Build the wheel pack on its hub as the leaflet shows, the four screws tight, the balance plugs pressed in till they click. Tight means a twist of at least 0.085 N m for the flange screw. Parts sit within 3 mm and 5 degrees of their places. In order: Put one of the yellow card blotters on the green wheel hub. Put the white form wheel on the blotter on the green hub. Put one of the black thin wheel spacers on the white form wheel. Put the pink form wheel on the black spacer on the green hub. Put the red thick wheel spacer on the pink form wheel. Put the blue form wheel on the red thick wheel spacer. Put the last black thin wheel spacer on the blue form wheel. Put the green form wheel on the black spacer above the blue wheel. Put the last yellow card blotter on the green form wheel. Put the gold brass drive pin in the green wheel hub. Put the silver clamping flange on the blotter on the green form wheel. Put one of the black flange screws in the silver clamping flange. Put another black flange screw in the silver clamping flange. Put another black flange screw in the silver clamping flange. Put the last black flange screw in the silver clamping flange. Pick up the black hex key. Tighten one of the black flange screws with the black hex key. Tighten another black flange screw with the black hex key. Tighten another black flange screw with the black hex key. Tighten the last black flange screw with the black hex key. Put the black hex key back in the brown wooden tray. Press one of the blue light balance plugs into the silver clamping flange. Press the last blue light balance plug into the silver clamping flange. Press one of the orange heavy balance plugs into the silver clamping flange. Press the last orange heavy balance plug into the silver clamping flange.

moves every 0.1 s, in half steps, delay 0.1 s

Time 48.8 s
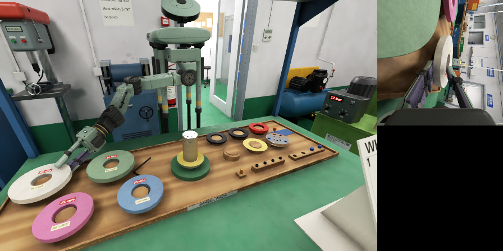C527 R392594360459534416484406469026e414561502

hold
hold
hold
hold
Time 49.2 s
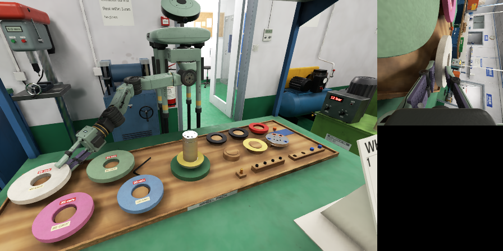C527 R392593360458533415485406470021e414561502

hold
hold
R500506500502500499500
R500504500498500501500
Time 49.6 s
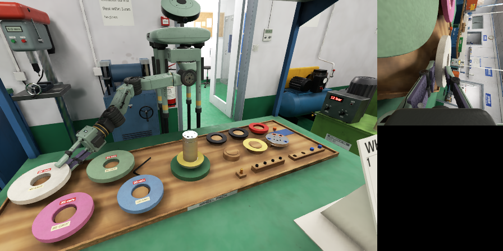C527 R392593360458532415485405471020e414562502

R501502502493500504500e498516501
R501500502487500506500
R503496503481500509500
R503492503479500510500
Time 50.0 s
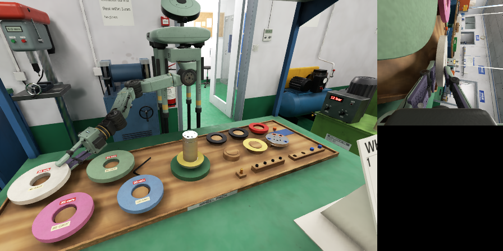C527 R393592360457522413490403480017e414567503

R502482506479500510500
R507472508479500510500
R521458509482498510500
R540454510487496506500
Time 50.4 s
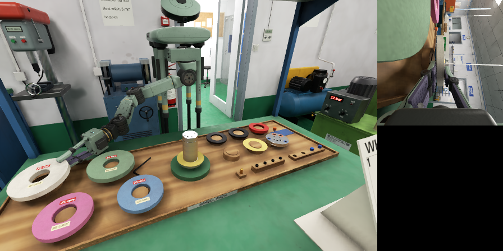C527 R394588362456506411497400495016e414579506

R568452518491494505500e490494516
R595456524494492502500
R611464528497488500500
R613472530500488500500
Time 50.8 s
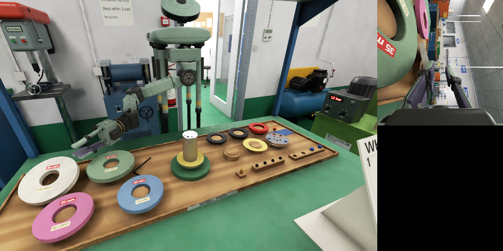C527 R410579366460501408500400499024e413579509

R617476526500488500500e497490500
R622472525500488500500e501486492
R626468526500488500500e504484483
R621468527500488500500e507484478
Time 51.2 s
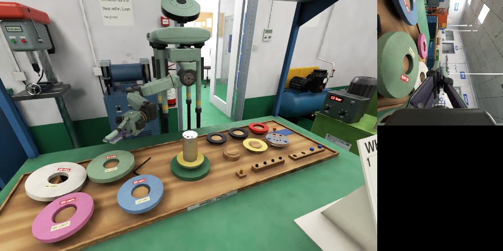C527 R431573371467501406500400499000e412577510

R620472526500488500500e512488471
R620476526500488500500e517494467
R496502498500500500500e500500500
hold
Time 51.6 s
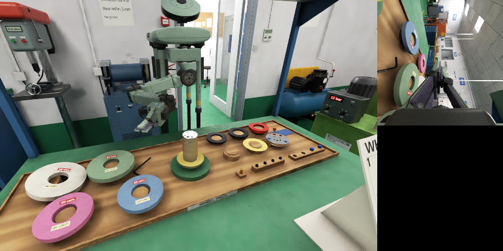C527 R459566377476500403500400500000e414574504

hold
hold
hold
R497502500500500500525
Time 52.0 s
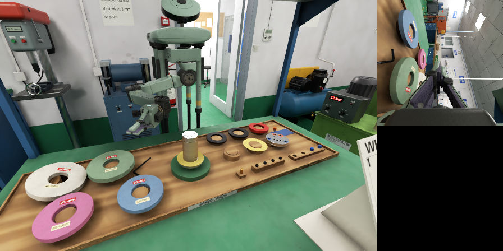C527 R450568375473500404500400500000e413574506

hold
hold
hold
hold
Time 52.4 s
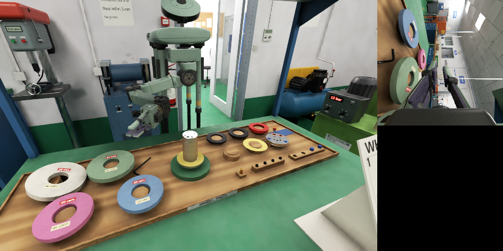C527 R450568375473500404500400500018e413574506

hold
hold
hold
R511502506503496500504
R525504513504492502500
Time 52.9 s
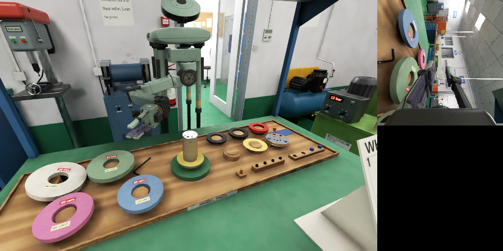C527 R450568375473500404500400500025e413574506

R546506526508486503500
R570510538512478505500
R586514547515472508500e484464522
R593518552516468510500e486456520
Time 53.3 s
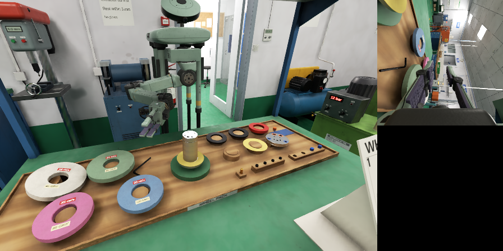C527 R462570381486507401503400493029e411571509

R597518554515468511500e491450513
R598514553515468511500
R598512553515466514500
R596512550513466515500
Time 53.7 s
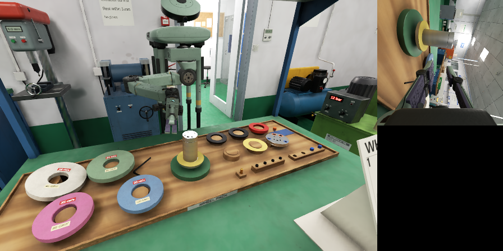C527 R482573393508517402514402484029e409562512

R600514551512466516500
R596516550510468515500
R590516549510470515500e517440480
R576512542509474513500
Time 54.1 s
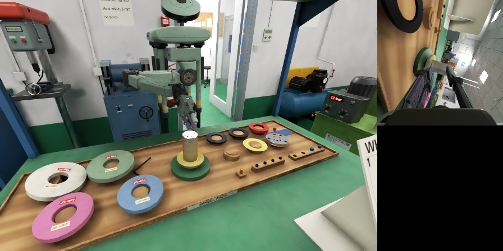C527 R503576403528527408530406482029e410551510

R555508530505480509500
R534504518502488506500
R517504507
R504502502501498502500
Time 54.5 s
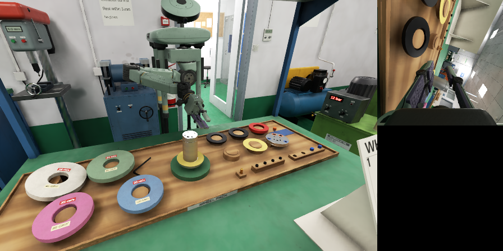C527 R514578409537532413538409483029e413543506

R500502500500498500500
hold
hold
hold
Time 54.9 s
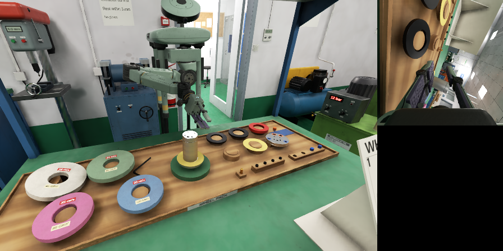C527 R514578409538532413538409483029e413543506

B500499500
B500497500
B500495500
B500493500
B499492500
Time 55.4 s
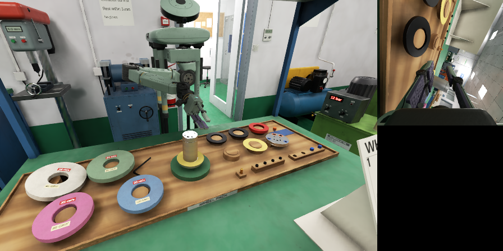C527 R512578409538532413538409483029e412543506

B499491500
B499490500
B500490500
B500490500
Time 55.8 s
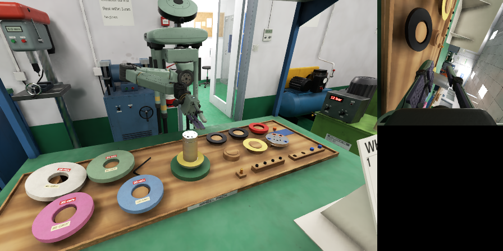C527 R508578408538532413538409483029e408543505

B500491500
B499492500
B499494500
B500496500
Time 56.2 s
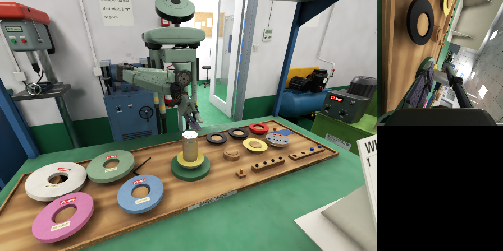C527 R505578407538532413538409483029e405543504

hold
hold
hold
hold
